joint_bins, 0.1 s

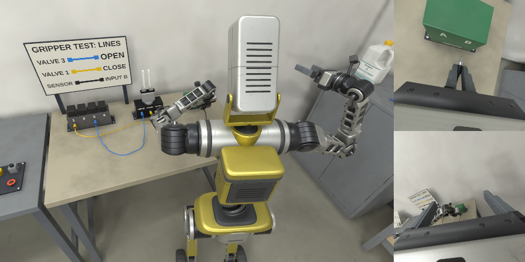R joints 24 57 57 140 -80 86 33, 299 -298 451, 88 47 -7, 45 -86 -24, 110. L joints 59 13 -60 83 -146 90 71, 568 45 55, 45 -1 -89, 27 -95 14, 11. Torso joints 386. Base. Camera -490 242 860, 72 -12 -68, -10 -99 7

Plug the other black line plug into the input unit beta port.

128 128 128 128 128 128 128 255 130 127 128 121 129 125 124 0 128 128 128 128
